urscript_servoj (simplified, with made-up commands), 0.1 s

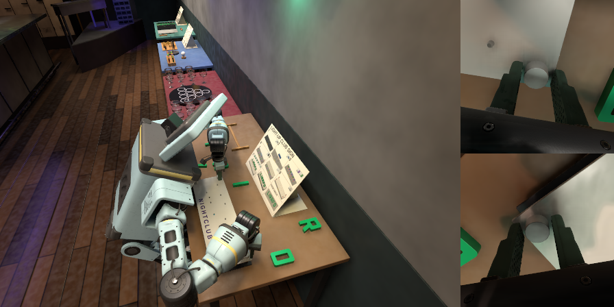R joints 86 97 -52 134 95 -90 -29, 328 -421 62, 0 0 -100, -92 40 0, 32. L joints 121 25 -85 130 94 -93 103, 332 59 62, -1 0 -100, 5 100 0, 32. Torso joints 362. Base. Camera 136 -935 1018, 20 76 -62, 96 -27 -2
right: servoj([1.4942, 1.7002, -0.9078, 2.3322, 1.6667, -1.5654, -0.5000])
right: rq_move(182)
left: servoj([2.1122, 0.4282, -1.4857, 2.2711, 1.6429, -1.6277, 1.7978])
left: rq_move(180)
set_torso([0.362])
set_base([0.000, 0.000, 0.0000])

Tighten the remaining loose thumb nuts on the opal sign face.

right: servoj([1.4970, 1.7029, -0.8906, 2.3332, 1.6776, -1.5752, -0.9699])
left: servoj([2.1489, 0.4303, -1.4992, 2.2741, 1.6609, -1.6077, 2.2358])
set_torso([0.357])
